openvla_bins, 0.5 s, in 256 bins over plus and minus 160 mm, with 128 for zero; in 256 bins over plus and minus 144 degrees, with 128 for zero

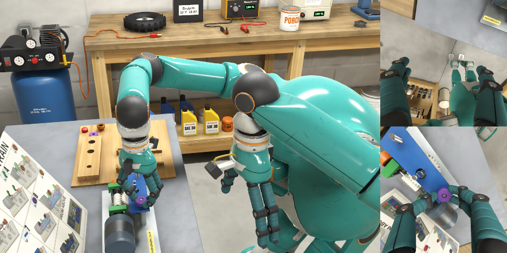R -118 171 982, 1 86 51, 91 20 -36, 19, tips 0 -19 145, 12 16 146, -12 18 146. L 101 153 748, 1 86 51, -41 -46 79, 126, tips 0 75 145, 12 -74 147, -12 -74 147. Base. Camera 742, -1 -86 -51

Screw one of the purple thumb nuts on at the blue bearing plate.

129 128 129 129 173 155 8 128 128 128 128 128 128 128 128 128 128 128 128 128 128 128 255 128 128 128 128 128 128 128 128 128 128 128 128
